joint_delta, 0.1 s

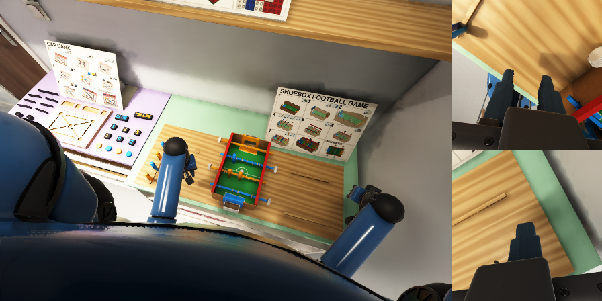R joints 28 -11 121 5 -80 -10, 429 -383 196, 47 -16 -87, -31 -95 1, 0. L joints 10 -12 113 1 -102 21, 358 263 122, 0 -1 -100, 51 -86 1, 32. Torso joints 816. Base. Camera 92 18 923, 46 13 -88, 28 -96 0

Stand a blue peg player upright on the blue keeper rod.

R499500500499500501501 L618492502495509228500 B500500500
